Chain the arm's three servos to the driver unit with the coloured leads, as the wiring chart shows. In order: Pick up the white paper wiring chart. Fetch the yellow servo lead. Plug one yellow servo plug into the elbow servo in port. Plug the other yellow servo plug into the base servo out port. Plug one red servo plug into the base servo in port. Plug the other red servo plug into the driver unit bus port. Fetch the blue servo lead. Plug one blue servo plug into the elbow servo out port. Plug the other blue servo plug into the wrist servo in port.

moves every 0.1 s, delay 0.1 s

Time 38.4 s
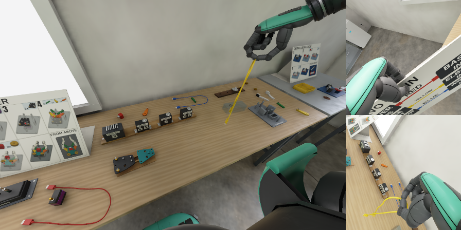C544 R565534347496599510416491553000t518539607i519551608m507545563r490543556l478542551e619538273 L351541183516599499599484493000t514461624i519448625m504448624r487450622l473446609e421535137

B501556502
B501554502
B501552501
B501549501
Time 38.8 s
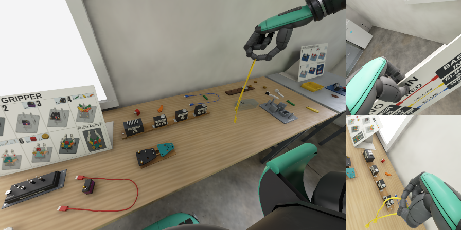C544 R565534347496599510416491553000t518539607i519551608m507545563r490543556l478542551e619538273 L351541183516599499598484493000t514461624i519448625m504448624r487450622l473446609e421535137

B501546502
B501543502
B501541501
B500538501
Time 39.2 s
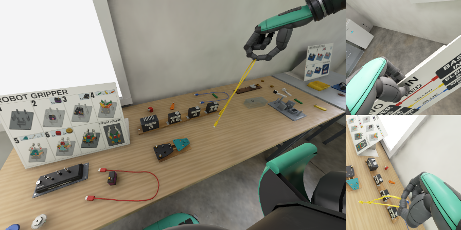C544 R565534347496599510416491553000t518539607i519551608m507545563r490543556l478542551e620538273 L351541183516599499598484493000t514461624i519448625m504448624r487450622l473446609e422535137

B501534501
B501530501
Lm500502500 B501526500
B500523501
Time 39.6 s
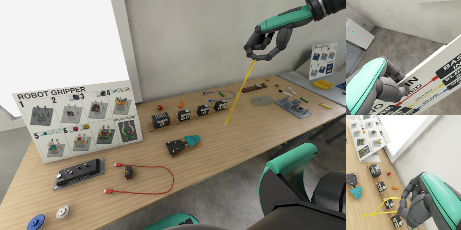C544 R565534347496599510416491553000t518539607i519551608m507545563r490543556l478542551e621538273 L351541183516599499598484493000t514461624i519448625m504448624r487450622l473446609e423535137

B500519501
B500515501
B500511500
B500508500
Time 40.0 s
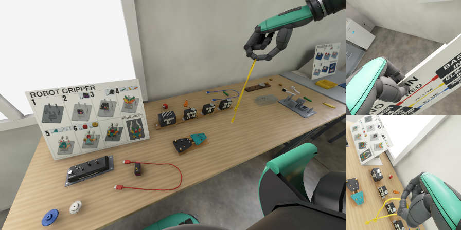C544 R565534347496599510416491553000t518539607i519551608m507545563r490543556l478542551e622538274 L351541183516599499598484493000t514461624i519448625m504448625r487450622l473446609e423535138

hold
hold
hold
hold
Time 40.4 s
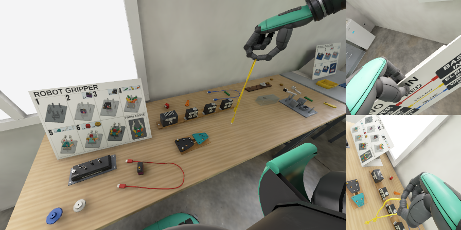C544 R565534347496599510416491553000t518539607i519551608m507545563r490543556l478542551e622538274 L351541183516599499598484493000t514461624i519448625m504448625r487450622l473446609e424535138

hold
hold
hold
R499501503
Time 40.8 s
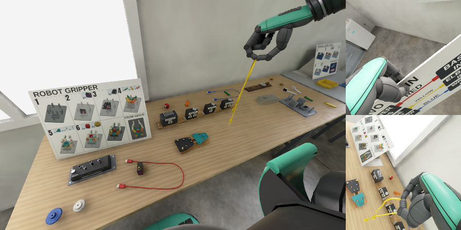C544 R565534347496599510416491553000t518539607i519551608m507545563r490543556l478542551e622538274 L351541183516599499599484493000t514461624i519448625m504448625r487450622l473446609e424535138

R498503506499500500500
R496505511
R494507515499500499500
R492509519498500499500
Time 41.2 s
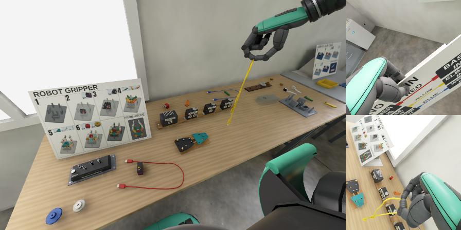C544 R564536350496600509416492553000t518539607i519551608m507545563r490543556l478542551e621536276 L351541183516599499599484493000t514461624i519448625m504448625r487450622l473446609e423535138

R491511523497500499500
R490512525498500499500
R489512526498500499500
R489512526498500499500
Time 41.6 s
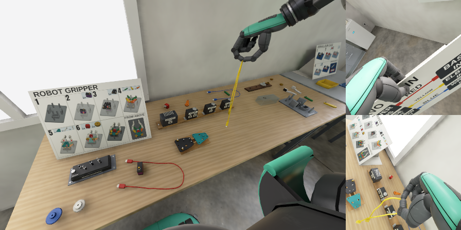C544 R560540359498600505415495553000t518539607i519551608m507545563r490543556l478542551e617532283 L351541183516599499599484493000t514461624i519448625m504448625r487450622l473446609e424535138

R490513525498500499500
R493523521498500499500
R497533516498500499500
R504541508499500499500
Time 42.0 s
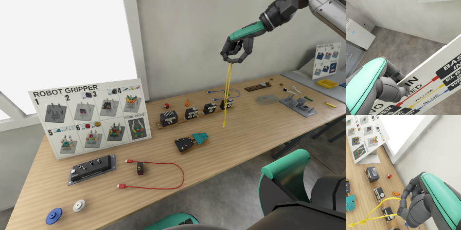C544 R556548369499600501415499553000t518539607i519551608m507545563r490543556l478542551e614530289 L351541183516599499599484493000t514461624i519448625m504448625r487450622l473446609e424535137

R511542501499500498500 Lt502483493m500503498
R519538492498500497500
R525531485498500496500
R529528482498500496500
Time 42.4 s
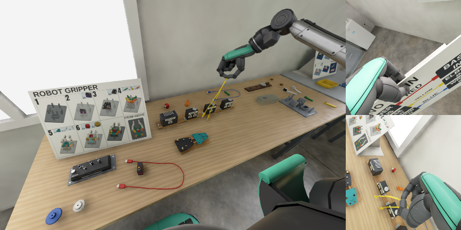C544 R562564368503600498415503553000t518539607i519551608m507545563r490543556l478542551e617534284 L351541183516599499599484493000t514462624i519449625m504449624r487450622l473446609e423535137

R530527481498500496500
R530528481497500497500
R530528481497500497500e508510478
R529528482498500497500e507511478
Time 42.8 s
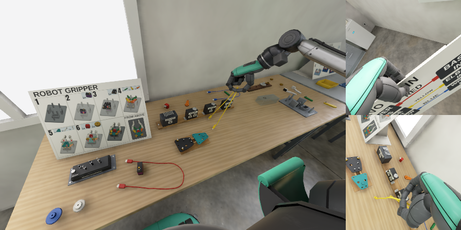C544 R574576360508600495416509553000t518539607i519551608m507545563r490543556l478542551e621538274 L351541183516599499599484493000t514462624i519449625m504449624r487450622l473446609e423535138

R529527482498500497500e506511477
R529527482498500497500
R529528481498500497500
R529531481498500497500
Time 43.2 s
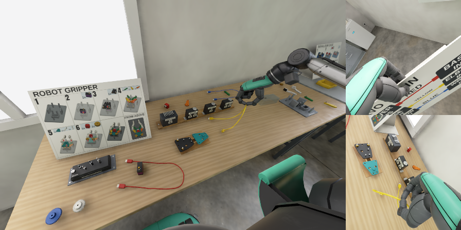C544 R586588353512599492416514553000t518539607i519551608m507545563r490543556l478542551e624542265 L351541183516599499599484493000t514462624i519449625m504449624r487450622l473446609e423535138

R527531483498500498500
R526532484498500498500
R526532484499500498500e502505483
R526532483499500498500e501507484
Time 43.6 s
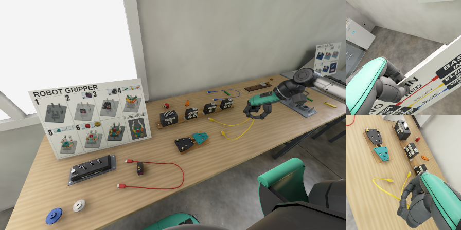C544 R598601346515598490417518552000t518539607i519551608m507545563r490543556l478542551e625543258 L351540183516599499599484493000t514462624i519449625m504449624r487450622l473446609e423535138

R526532484499500498500
R526532484499500498500
R526534484499500498500
R523535485499500498500
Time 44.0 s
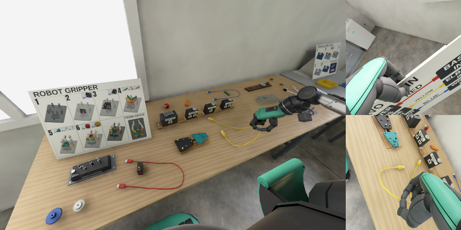C544 R609614339518598488417522552000t518539607i519551608m507545563r490543556l478542551e626545253 L351541183516599499599484493000t514462624i519449625m504449624r487450622l473446609e423535138

R519535488
R514531492
R508524495t501508496e499506501
R503513498
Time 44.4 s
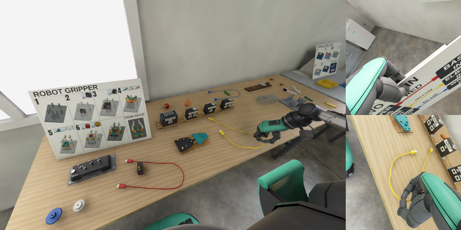C544 R616628335519597488417523551000t518539607i519551608m507545563r490543556l478542551e625546253 L351540183516599499599484493000t514462624i519449625m504449624r487450622l473446609e423535138

hold
R500500500
hold
hold
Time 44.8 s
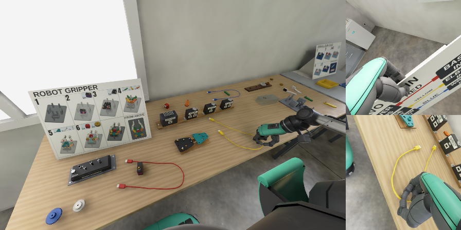C544 R616630334520597488417523551000t518539607i519551608m507545563r490543556l478542551e625547253 L351541183516599499599484493000t514462624i519449625m504449624r487450622l473446609e424535138

Rt500503497i500499497m500500502r500499502l500499501
Rt500495500i499508499m500499505r500498507l501499503
Rt500489499i498514499m500497508r500498506l501498507
Rt500488501i498514501m500499509r500499508l500499505
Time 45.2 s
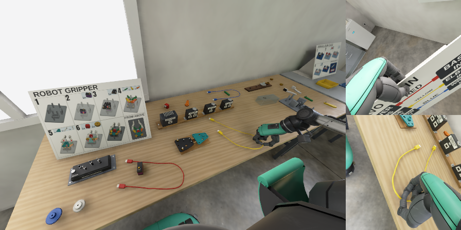C544 R616630334520597488417523551000t517538606i519555607m507544566r490541560l478541553e625547253 L351541183516599499599484493000t514462624i519449625m504449624r487450622l473446609e423535138

Rt500492500l500499502
Ri500503500m500501504r500499503l500500502
Rr500500501
hold
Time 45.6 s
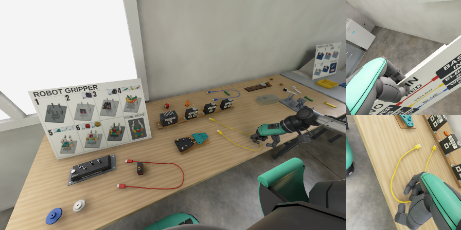C544 R616630334520597488417523551012t517528606i517567608m507543574r490540566l478540557e625547253 L351541183516599499599484493000t514462624i519449625m504449624r487450622l473446609e424535138

Rl500500501
hold
hold
R499486501500501500500
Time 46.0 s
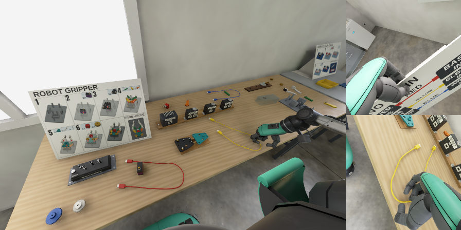C544 R616630334520597488417523551013t518527606i518567607m507543574r490540566l478540559e625547253 L351541183516599499599484493000t514462624i519449625m504449624r487450622l473446609e423535138

R497474503500503500500
R492477507502509500500
R487490512503515501500
R484497515504518502500
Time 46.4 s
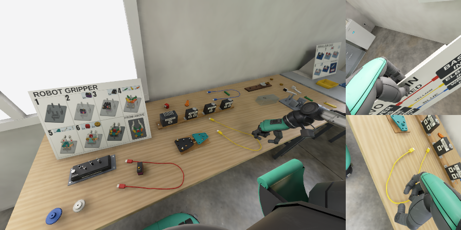C544 R614623336518598488422522559013t518527606i518567607m507543574r490540566l478540559e626546251 L351541183516599499599484493000t514462624i519449625m504449624r487450622l473446609e424535138

R484498516504519501500
R484498515505519501500
R484498515505519501500e500499500
R484499514505519501500e500499502
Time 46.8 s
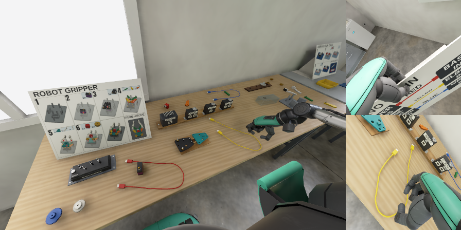C544 R607622343513599490441516579013t518527606i518567607m507543574r490540566l478540559e626544251 L351541183516599499599484493000t514462624i519449625m504449624r487450622l473446609e423535137

R483499515505519501500e500498504
R483499515504519501500e500497507
R483498515504519501500e499500509
R483498515505518501500
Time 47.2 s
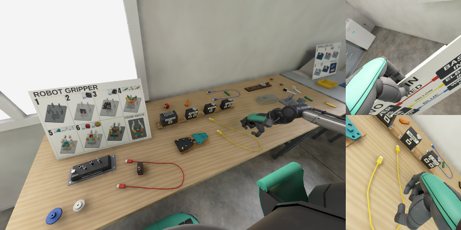C544 R600621349509599493464510593013t518527606i518567607m507543574r490540566l478540559e626544254 L351541183516599499599484493000t514462624i519449625m504449624r487450622l473446609e423534138

R483498515505519501500
R483499514504519502500
R483498515503519502500
R484498516502519503500
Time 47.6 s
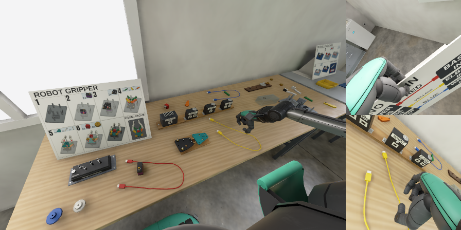C544 R592621355506600497489504599013t518527606i518567607m507543574r490540566l478540559e625544260 L351541184516599499599484493000t514462624i519449625m504449624r487450622l473446609e424535138

R484499516502520503500
R484499515502520503500
R483498515502519503500
R484498515502519503500
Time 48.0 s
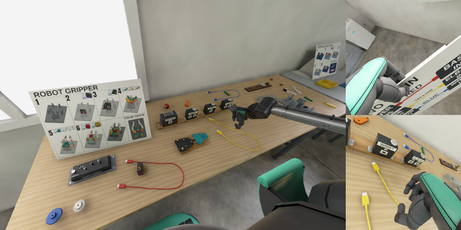C544 R585620361500600499517501599013t518527606i518567607m507543574r490540566l478540559e623543270 L351541183516599499599484493000t514462624i519449625m504449624r487450622l473446609e424535138

R484498515502519502500
R484498515502519502500
R484498515502519503500
R483499515502519503500
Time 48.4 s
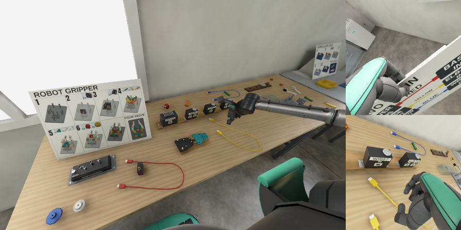C544 R578619368496600502542500591013t518527606i518567607m507543574r490540566l478540559e618539282 L351541184516599499599484493000t514462624i519449625m504449624r487450622l473446609e424535138

R483500515502519503500e482497529
R485507513502517502500
R488515511501515502500
R493520507501509501500
